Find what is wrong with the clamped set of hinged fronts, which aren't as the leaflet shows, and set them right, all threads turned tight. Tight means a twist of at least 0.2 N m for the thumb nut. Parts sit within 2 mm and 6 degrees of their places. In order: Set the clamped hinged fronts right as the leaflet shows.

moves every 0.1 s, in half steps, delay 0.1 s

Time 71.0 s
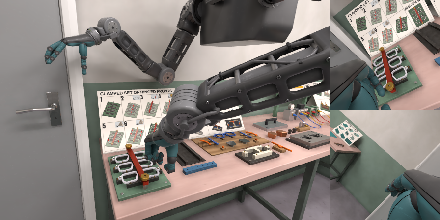C516 R413507417470594485426467442096t515488623i521606624m504606625r487607622e499518493 L500570357500600500554500416008t517469606i518437608m506457574r490459566e582477302

done
